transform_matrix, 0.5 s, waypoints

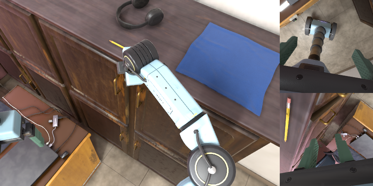R 592 -332 1450, 45 9 -89, -89 4 -45, 34. L 356 -24 1556, 0 0 -100, 0 -100 0, 110. Camera 149 -255 2054, 50 -14 -85, -21 -98 4
right matrix: 0.003 -0.894 0.448 0.592 -0.995 0.042 0.091 -0.332 -0.100 -0.446 -0.890 1.450; gripper: 0.034
left matrix: 1.000 0.002 0.001 0.356 0.002 -1.000 -0.001 -0.024 0.001 0.001 -1.000 1.556; gripper: 0.110

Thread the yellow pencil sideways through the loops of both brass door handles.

right matrix: -0.181 -0.860 0.478 0.604 -0.897 0.343 0.279 -0.358 -0.404 -0.378 -0.833 1.462
left matrix: 1.000 0.002 0.000 0.356 0.002 -1.000 -0.001 -0.024 0.000 0.001 -1.000 1.556
